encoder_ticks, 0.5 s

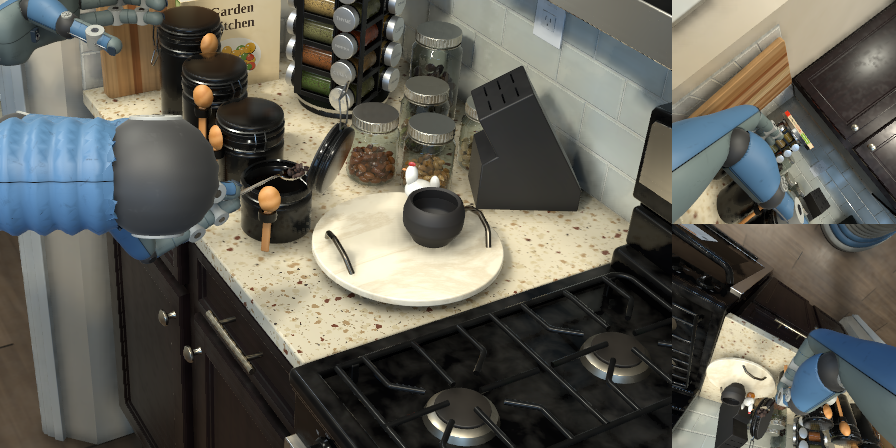R joints 93 30 63 126 22 75 120, 680 -85 1064, 100 5 -3, -4 18 -98, 0, tips 26 63 198, 30 85 200, 11 72 101, -19 69 90. L joints 118 46 14 126 -37 82 52, 702 307 1175, 73 -68 -1, -68 -73 -9, 154, tips 26 17 196, 37 -167 199, 7 -168 200, -22 -169 194. Torso joints 380. Camera 128 -1282 1891, 44 71 -55, 87 -50 5
3108,2384,2768,3487,2294,2905,3414,0,26,63,198,30,85,200,11,72,101,-19,69,90,3385,2569,2204,3484,1624,2984,2641,154,26,17,196,37,-167,199,7,-168,200,-22,-169,194,380

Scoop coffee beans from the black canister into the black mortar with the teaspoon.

3129,2444,2748,3341,2326,2702,3317,0,31,82,192,33,66,193,11,72,101,-19,69,90,3385,2569,2204,3484,1624,2983,2642,154,26,17,196,37,-167,199,7,-168,200,-22,-169,194,380
